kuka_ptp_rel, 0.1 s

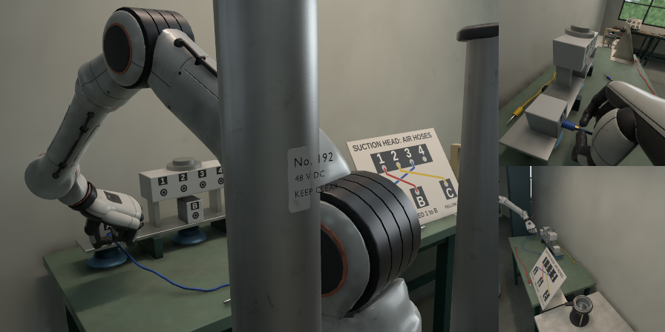R joints -19 49 78 143 -65 -15, 808 86 86, 42 2 -91, 6 -100 1, 1, tips 23 50 155, 26 82 158, 9 63 90, -14 60 80, -31 59 73. Torso joints 538. Base. Camera -255 278 490, 86 -47 -21, -49 -87 -4

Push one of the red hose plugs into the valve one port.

PTP_REL {A1 -0.06, A2 -0.36, A3 0.39, A4 0.01, A5 -0.03, A6 0.07}
GRIP(15.3)
SET_middle({middle_x 0.0, middle_y 0.7, middle_z 3.0})
SET_little({little_x 1.1, little_y -1.4, little_z 4.6})
